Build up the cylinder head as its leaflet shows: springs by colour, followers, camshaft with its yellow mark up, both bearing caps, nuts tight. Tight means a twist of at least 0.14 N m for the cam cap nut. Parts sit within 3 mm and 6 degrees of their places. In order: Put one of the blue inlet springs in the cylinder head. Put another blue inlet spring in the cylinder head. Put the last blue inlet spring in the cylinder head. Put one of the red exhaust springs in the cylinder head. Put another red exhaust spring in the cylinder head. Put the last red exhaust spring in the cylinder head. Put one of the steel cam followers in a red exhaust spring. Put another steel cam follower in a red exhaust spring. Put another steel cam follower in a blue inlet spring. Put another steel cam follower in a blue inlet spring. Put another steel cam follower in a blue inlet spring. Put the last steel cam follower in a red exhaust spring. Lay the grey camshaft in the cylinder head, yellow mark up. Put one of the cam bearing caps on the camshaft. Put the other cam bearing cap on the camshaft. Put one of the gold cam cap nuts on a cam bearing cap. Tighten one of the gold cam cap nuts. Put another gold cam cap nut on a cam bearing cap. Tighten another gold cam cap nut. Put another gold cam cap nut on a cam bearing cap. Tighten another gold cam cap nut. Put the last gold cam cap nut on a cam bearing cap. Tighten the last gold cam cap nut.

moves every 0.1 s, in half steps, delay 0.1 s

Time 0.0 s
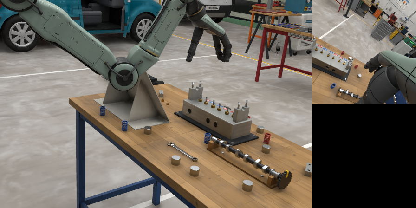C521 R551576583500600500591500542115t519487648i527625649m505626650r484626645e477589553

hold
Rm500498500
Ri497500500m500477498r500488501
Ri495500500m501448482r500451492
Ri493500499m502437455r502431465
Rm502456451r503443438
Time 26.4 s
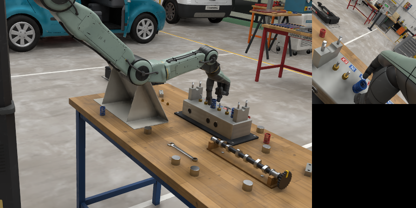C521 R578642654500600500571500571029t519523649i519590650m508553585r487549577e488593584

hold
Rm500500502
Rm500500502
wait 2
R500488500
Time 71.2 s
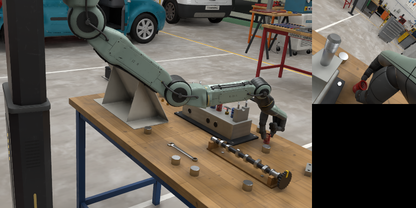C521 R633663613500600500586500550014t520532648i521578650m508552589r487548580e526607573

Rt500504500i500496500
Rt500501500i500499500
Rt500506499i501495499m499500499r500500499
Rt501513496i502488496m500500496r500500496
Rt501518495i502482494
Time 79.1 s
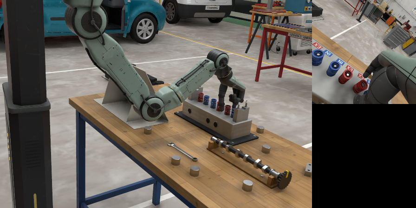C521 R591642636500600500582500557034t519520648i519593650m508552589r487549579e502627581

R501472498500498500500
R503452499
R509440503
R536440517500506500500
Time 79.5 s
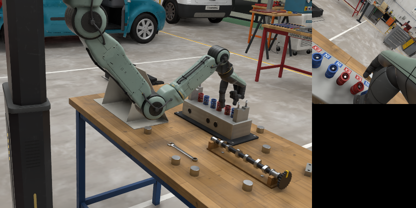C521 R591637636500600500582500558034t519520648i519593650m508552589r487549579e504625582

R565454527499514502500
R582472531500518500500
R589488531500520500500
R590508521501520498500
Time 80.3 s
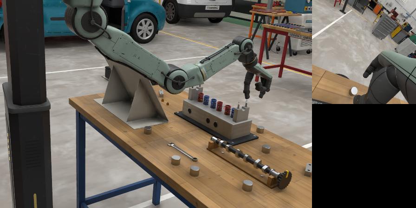C521 R622631643499600500593501536034t519520648i519593650m508552589r487549579e524601592

R536566487501514498500
R524566492501508496500
R515568493
R508564494
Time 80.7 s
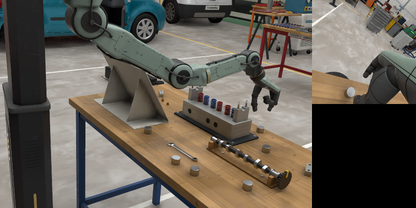C521 R632645640499600500596501527034t519520648i519593650m508552589r487549579e527596592

R506562496
R503560499
R500556500
R497546501
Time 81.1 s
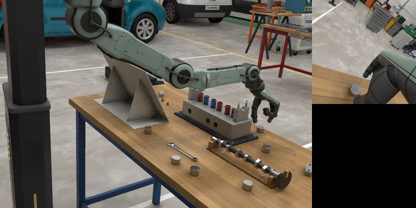C521 R633658640499600501596500527034t519520648i519593650m508552589r487549579e527596591

R497532501
R498516499
hold
hold
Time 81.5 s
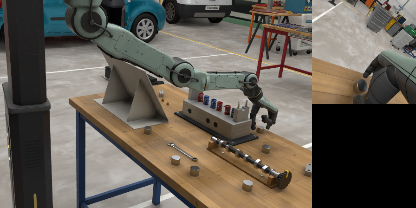C521 R633666640500600501596500527034t519520648i519593650m508552589r487549579e528595592

R500500500
Rt500501500i500498500
R499502502t500505500i500495500
R499504502i500495500
Rt500504500i500494500
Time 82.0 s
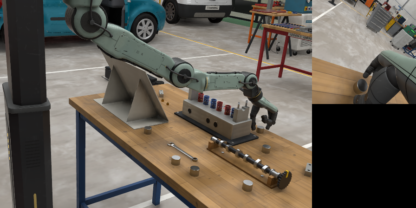C521 R633666640500600501596500527031t519521648i519591650m508552589r487549579e528595592

Rt500503500i500494500
Rt500503500i500494500
R500500500t500503500i500494500
Rt500504500i501494500
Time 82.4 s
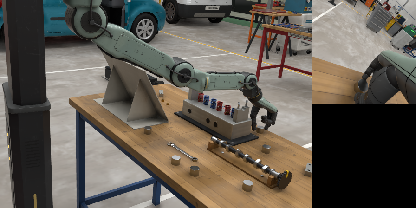C521 R633666640500600501596500527023t519526648i520584650m508552589r487549579e528595592

Rt500504500i501494500
Rt500504500i501494500
Rt500504500i500499500
Rt501506499i501493498m500500499
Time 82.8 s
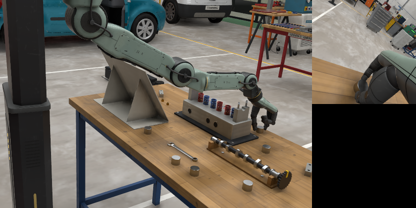C521 R633666640500600501596500527017t520529649i521579651m508552589r487549579e528595592

Rt501513497i502486496m500500496r500500496
Rt502518495i503480493
Ri503481494m500500496
R500496500t502519495i503480494m500500496r500500497
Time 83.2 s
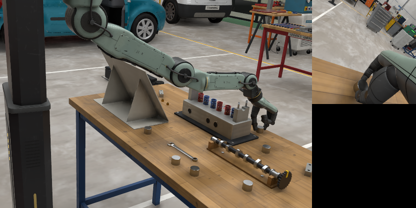C521 R633666640500600501596500527015t520531648i521577650m508552586r487549576e528595592

R500486500m500500496r500500497
R500472500m500500496r500500497
R499452502m500500496r500501497
R499432502
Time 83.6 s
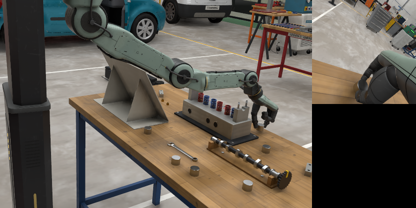C521 R633662640500600501596500527015t520531648i521577650m508553581r487549572e527596591

R497418503498502499500m500500497r500501497
R490410503498500499500
R475410506499494502500m500501498r500501498
R458416511499488502500
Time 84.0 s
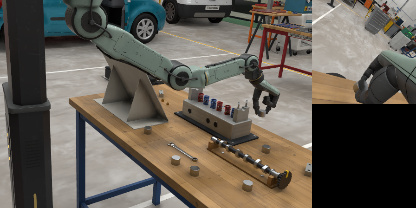C521 R631644641501600501596499527015t520531648i521577650m508553577r487550569e526598592

R442430513499484502500m500501499r499501499
R428444513499482502500
R418458505499480502500
R412470496499478502500
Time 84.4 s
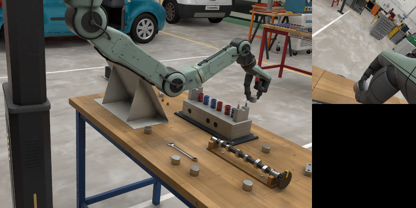C521 R618630643501600501592498538015t520531648i521576650m508554576r486551568e521605591

R412486486499478504500
R413500476499478504500
R425508473499482504500
R438512476499484504500
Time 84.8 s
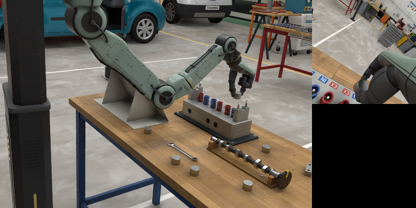C521 R599627639502600501585498552015t519531648i521576650m508554576r486551568e512616588

R459518485
R477526492499496502500
R491528497
R499524497
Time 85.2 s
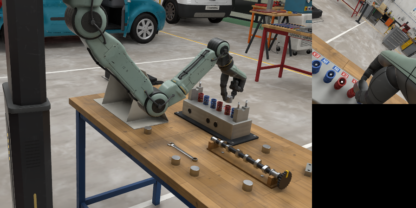C521 R591631637501600500582499557015t519531648i521576650m508554576r486551568e506623584

R501514498499500502500
R500506500
hold
hold
R503500499
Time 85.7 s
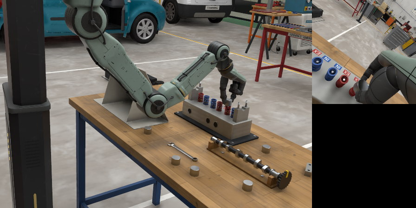C521 R591634637500600500582500557015t519531648i521576650m508554576r486551568e504624583

R505502498
R505504498
R503504499
R501506498
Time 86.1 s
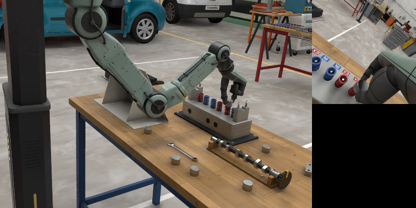C521 R592635636500600500582500557015t519531648i521576650m508554576r486551568e505624583

R500510500
R500514500t503519495i502481494
R500514500
R500516500
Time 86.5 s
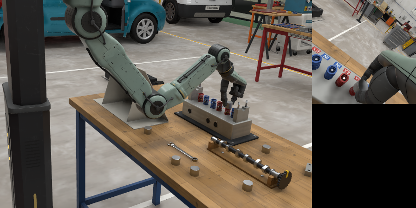C521 R592637636500600500582500557015t520531648i521576650m508554576r486551568e504625583

R500516500
R500514500
R500508500
R500504500
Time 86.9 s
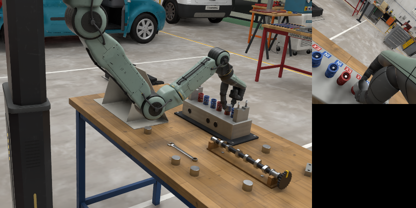C521 R592641636500600500582500557015t520531648i521576650m508554576r486551568e503626582

hold
hold
R498502499
hold
R498502499
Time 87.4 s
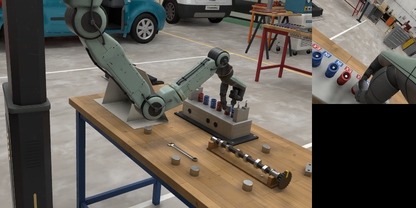C521 R592641636500600500582500557015t520531648i521576650m508554576r486551568e503626582

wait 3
Rt501510498i501490498
Rt500499500i500499500
Ri500501500
hold
Rt501500500
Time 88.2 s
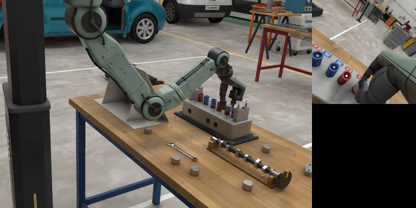C521 R592641636500600500582500557018t520529649i520578650m508554576r486551568e502626582

Rt500499500i500501500
R500500500t500495500i499505500m500500501r500500501
Rt500491500i499512499m500500502r500498505
Rt499490500i499513499m500499508r501499506
Rm500500507r501499507
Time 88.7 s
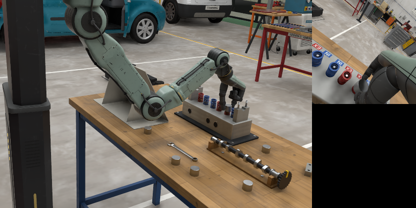C521 R592641636500600500582500557026t520524649i520584650m508554577r486551570e502626582

Rt500498500i500503500m500500507r500499506
Rt500501500m500499506r500499505
Rm500499505r500499503
hold
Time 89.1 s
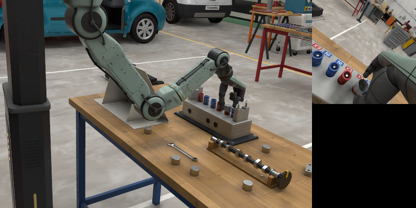C521 R592641636500600500582500557035t520519649i519593650m508553586r486549578e502626582

hold
R500488500
R500472500
R501454503
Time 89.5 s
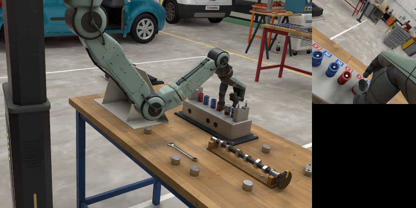C521 R592640636500600500582500557034t520519649i519593650m508552589r487548579e503626582

R502440501
R510426491
R521426476
R536446453
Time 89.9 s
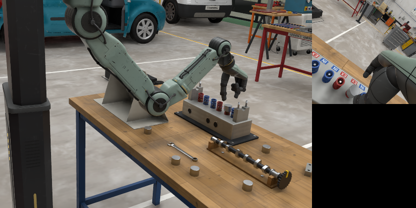C521 R592628636501600500582500557034t520519649i519593650m508552589r487548579e508621584

R549470433
R555484424
R556490426502500501500
R557500429
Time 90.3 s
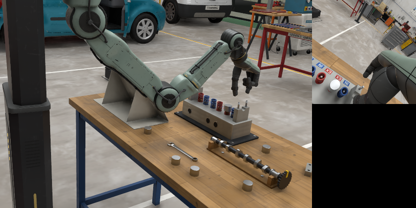C521 R602619622500600500582500557034t520519649i519593650m508552589r487548579e516616579

R555514428
R552526431
R551538433
R548548436
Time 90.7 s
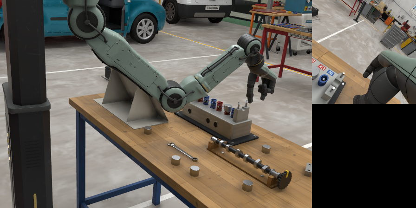C521 R614622607499600501582500558034t520519649i519593650m508552589r487548579e522612570

R543554443
R532558456
R522558468
R514558478
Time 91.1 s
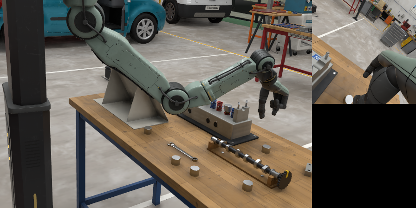C521 R623633594499600501582500557034t520519649i519593650m508552589r487548579e524612563

R511556487
R506558494
R503558497
R500558500
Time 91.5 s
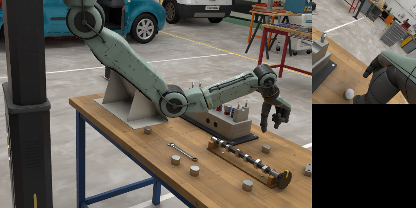C521 R626646591499600501582500557034t520519649i519593650m508552589r487548579e522614561

R500558500
R498558499
R498556499
R500544500
